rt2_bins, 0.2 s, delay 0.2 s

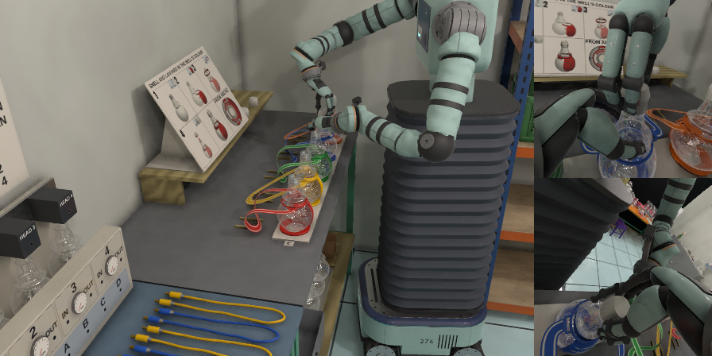R 373 18 972, 0 -1 -100, -59 81 0, 34, tips 12 12 104, 20 60 105, 5 59 106. L 375 22 918, -1 -77 -64, -99 8 -9, 43, tips 14 -11 105, 20 -63 105, 5 -70 105. Base. Camera 397 1649 1596, 9 -88 -47, -100 -8 -5

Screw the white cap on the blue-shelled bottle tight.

0 128 128 128 128 127 47 161 128 128 128 128 125 128 128 130 128 128 128 128 128 128 128 165 128 128 128 128 128 128 128 128 128 128 128 128
